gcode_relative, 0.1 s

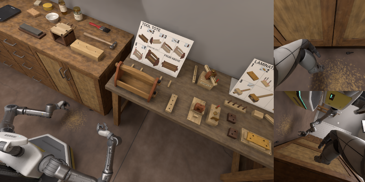R 534 -342 430, 76 59 -27, -59 80 9, 18, tips 15 27 134, 16 74 135, 7 47 80, -11 43 71. L 607 183 142, 15 -42 -90, -92 -38 2, 20, tips 14 -25 134, 16 -76 136, 7 -47 80, -11 -43 71. Base. Camera 156 -728 1815, 52 16 -84, 43 -90 10

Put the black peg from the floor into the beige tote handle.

T1 G91 G1 X0.0 Y0.0 Z0.0 A0.0 B0.0 C0.0 S17.8
T2 G91 G1 X4.1 Y-13.8 Z-13.5 A-1.9 B-1.3 C2.2 S19.4
